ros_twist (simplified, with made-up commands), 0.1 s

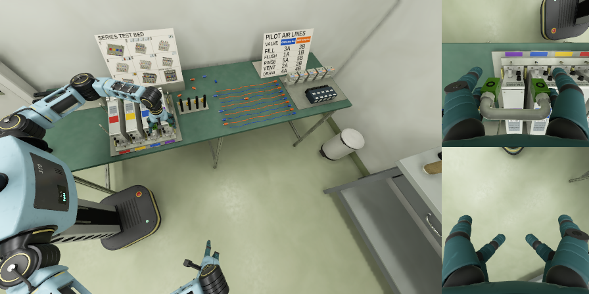R 489 -494 168, -6 6 -100, 74 68 0, 112, tips 19 -74 128, 19 73 128, -19 25 130, -19 -25 130. L 544 174 178, 0 0 -100, -98 17 0, 109, tips 19 66 131, 19 -60 132, -19 -62 129, -19 62 129. Base. Camera 538 -365 966, 27 34 -90, 89 -45 9

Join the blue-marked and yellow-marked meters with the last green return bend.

right_twist: {linear: {x: 0.000, y: 0.000, z: 0.000}, angular: {x: 0.00, y: 0.00, z: 0.00}}
right_gripper: {position: 0.112}
right_thumb: {thumb_x: 0.000, thumb_y: 0.000, thumb_z: 0.000}
right_index: {index_x: 0.000, index_y: 0.000, index_z: 0.000}
right_middle: {middle_x: 0.000, middle_y: 0.000, middle_z: 0.000}
right_ring: {ring_x: 0.000, ring_y: 0.000, ring_z: 0.000}
left_twist: {linear: {x: 0.000, y: 0.000, z: 0.000}, angular: {x: 0.00, y: 0.00, z: 0.00}}
left_gripper: {position: 0.109}
left_thumb: {thumb_x: 0.000, thumb_y: 0.000, thumb_z: 0.000}
left_index: {index_x: 0.000, index_y: 0.000, index_z: 0.000}
left_middle: {middle_x: 0.000, middle_y: 0.000, middle_z: 0.000}
left_ring: {ring_x: 0.000, ring_y: 0.000, ring_z: 0.000}
cmd_vel: {linear: {x: -0.042, y: 0.010}, angular: {z: 0.00}}
